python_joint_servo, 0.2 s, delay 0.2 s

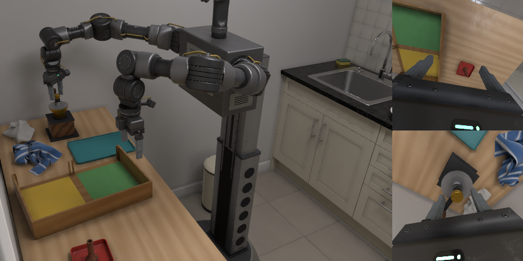R joints 100 43 -117 50 -79 18 144, 600 -536 214, 0 -1 -100, 72 70 0, 61. L joints 113 29 -105 98 -84 19 157, 538 233 326, 0 0 -100, 0 100 0, 110. Torso joints 888. Base. Camera 958 1264 1010, -48 -73 -49, -85 52 5
right.servo_j([1.739, 0.748, -2.035, 0.879, -1.375, 0.309, 2.507])
right.gripper.move(0.061)
left.servo_j([1.977, 0.515, -1.840, 1.712, -1.460, 0.339, 2.740])
left.gripper.move(0.110)
torso.move(0.888)
base.move(0.000, 0.000, 0.000)

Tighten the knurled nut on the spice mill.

right.servo_j([1.898, 0.770, -2.160, 1.018, -1.385, 0.378, 2.531])
right.gripper.move(0.100)
left.servo_j([1.981, 0.515, -1.838, 1.715, -1.463, 0.343, 2.742])
torso.move(0.886)
